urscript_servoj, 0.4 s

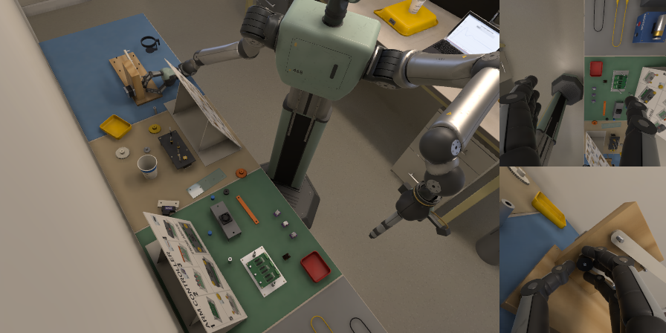R joints -38 11 66 63 -29 44 54, 100 -753 924, 81 -58 -7, -28 -50 82, 26, tips 0 -21 145, 23 8 146, 0 23 147, -23 6 147. L joints 144 35 -144 85 -78 43 -96, 559 363 1327, 0 0 -100, 77 -63 0, 126, tips 0 76 145, 23 -74 147, 0 -74 147, -23 -74 147. Torso joints 899. Base. Camera 1077 73 2160, -52 -14 -84, -38 92 8
servoj([-0.6694, 0.1964, 1.1500, 1.0929, -0.5085, 0.7640, 0.9398]) # right
rq_move(203) # right
set_thumb([0.000, -0.021, 0.145]) # right
set_index([0.023, 0.008, 0.146]) # right
set_middle([0.000, 0.023, 0.147]) # right
set_ring([-0.023, 0.006, 0.147]) # right
servoj([2.5102, 0.6104, -2.5168, 1.4772, -1.3679, 0.7467, -1.6748]) # left
rq_move(0) # left
set_thumb([0.000, 0.076, 0.145]) # left
set_index([0.023, -0.074, 0.147]) # left
set_middle([0.000, -0.074, 0.147]) # left
set_ring([-0.023, -0.074, 0.147]) # left
set_torso([0.899])
set_base([0.000, 0.000, 0.0000])

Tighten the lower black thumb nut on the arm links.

rq_move(246) # right
set_thumb([0.000, 0.001, 0.135]) # right
set_index([0.023, -0.003, 0.142]) # right
set_middle([0.000, 0.009, 0.142]) # right
set_ring([-0.023, -0.005, 0.141]) # right
set_base([0.000, 0.000, -0.0003])
